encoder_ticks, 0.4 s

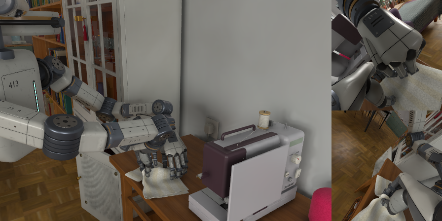R joints 73 -1 -87 51 114 -73 -91, 419 116 37, 6 8 -99, -69 73 2, 0, tips 15 31 123, 21 46 124, 4 46 125, -13 47 122, -28 49 109. L joints 34 35 -27 86 64 -75 -36, 490 171 17, -2 3 -100, -57 82 3, 57, tips 15 -11 124, 21 -83 125, 4 -83 125, -12 -85 122, -28 -88 109. Torso joints 492. Camera 651 -641 512, -20 93 -32, 98 21 0
2884,2032,1055,2623,3339,1215,1009,0,15,31,123,21,46,124,4,46,125,-13,47,122,-28,49,109,2430,2446,1746,3025,2780,1200,1639,57,15,-11,124,21,-83,125,4,-83,125,-12,-85,122,-28,-88,109,492

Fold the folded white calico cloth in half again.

2884,2031,1055,2621,3340,1214,1008,0,19,61,110,18,28,115,5,37,120,-13,47,122,-28,49,109,2454,2443,1723,3022,2757,1165,1664,67,15,-7,124,21,-87,125,3,-90,125,-12,-87,122,-27,-89,109,492
